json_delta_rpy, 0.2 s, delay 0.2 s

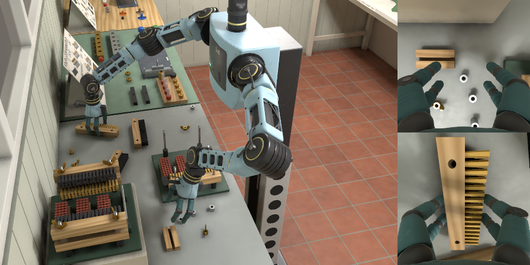R 554 -341 22, 0 0 -100, -44 -90 0, 55, tips 19 -35 131, 19 37 131, -19 36 131, -19 -36 131. L 332 266 68, 38 -1 -93, -2 -100 0, 72, tips 19 44 132, 19 -44 131, -19 -44 131, -19 44 131. Base. Camera 505 1259 1115, -20 -78 -59, -97 25 -1

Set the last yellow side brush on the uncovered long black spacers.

{"right": {"position": {"x": 0.4, "y": 0.1, "z": 5.8}, "grip": 0.33, "thumb": {"thumb_x": 0.0, "thumb_y": 3.5, "thumb_z": -1.2}, "index": {"index_x": 0.0, "index_y": -5.2, "index_z": -2.6}, "middle": {"middle_x": 0.0, "middle_y": -5.2, "middle_z": -2.6}, "ring": {"ring_x": 0.0, "ring_y": 5.2, "ring_z": -2.6}}}
